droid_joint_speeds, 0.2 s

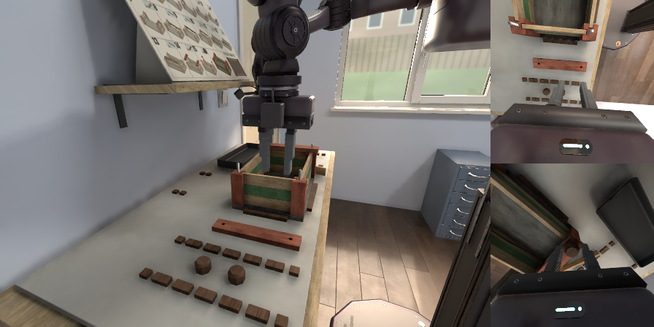R joints 85 0 -111 61 -69 5 101, 527 17 142, 0 0 -100, 79 -62 0, 38. L joints 87 76 -106 116 -72 -9 44, 377 335 177, 1 0 -100, -100 -8 -1, 30. Torso joints 947. Camera 251 702 323, 43 -83 -34, -89 -45 -3

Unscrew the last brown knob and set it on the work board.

[-0.13, 0.09, 0.37, 0.00, -0.25, -0.27, 1.85, 0.66, 0.07, 0.03, 0.04, 0.05, -0.10, 0.05, 0.03, 0.73, -0.034]
